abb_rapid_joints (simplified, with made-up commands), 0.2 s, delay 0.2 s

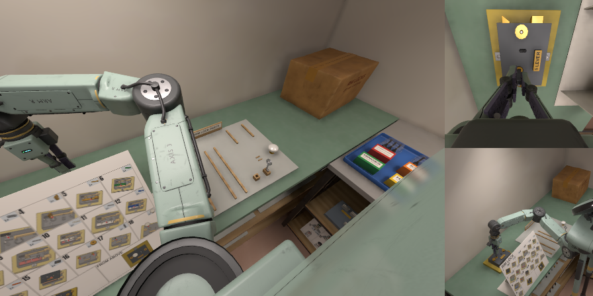R joints 19 108 -88 87 -72 93 -22, 723 244 121, -1 1 -100, -100 -1 1, 7. Torso joints 607. Base. Head -30 48. Camera 224 -39 535, 58 -34 -74, -50 -87 0
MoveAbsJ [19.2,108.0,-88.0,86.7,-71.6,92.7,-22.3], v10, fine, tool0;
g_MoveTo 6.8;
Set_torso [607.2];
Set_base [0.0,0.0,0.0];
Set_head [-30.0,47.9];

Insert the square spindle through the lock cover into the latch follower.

MoveAbsJ [19.3,107.9,-88.0,87.1,-71.6,92.6,-22.1], v10, fine, tool0;
g_MoveTo 0.0;
Set_base [-0.1,0.0,0.0];
